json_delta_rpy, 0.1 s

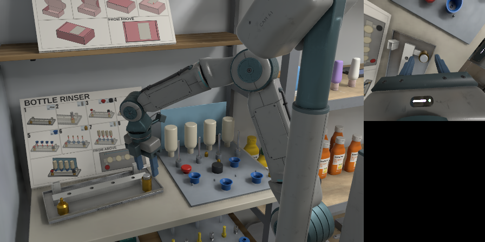R 460 268 86, 10 -15 -98, -86 -51 -1, 54. Base. Camera -456 497 633, 87 -33 -38, -35 -94 0

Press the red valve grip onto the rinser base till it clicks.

{"arm": {"position": {"x": 5.8, "y": -14.6, "z": 1.2}, "rotation": {"roll": 0.7, "pitch": 0.6, "yaw": 2.8}}}
